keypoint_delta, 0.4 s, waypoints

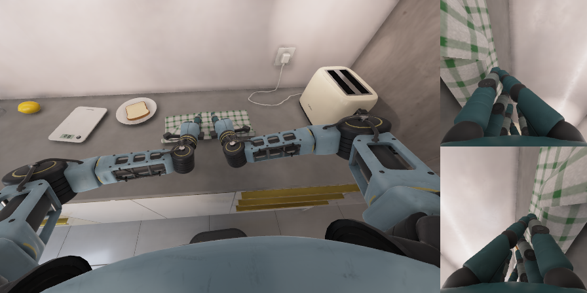R -8 434 436, -25 25 93, 7 97 -25, 0, tips 18 19 129, 19 30 141, -19 10 140, -19 -12 140. L -104 434 425, 2 25 97, 1 -97 25, 0, tips 18 -19 129, 19 -30 141, -19 -12 140, -19 10 139. Base. Camera 539, 0 83 56, 100 0 0

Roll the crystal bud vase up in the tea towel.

R500511496497485501496486503t500516489i500482499m500500500r500500500 L502511496502485503502486505t500485489i500518499m500500500 B500500500
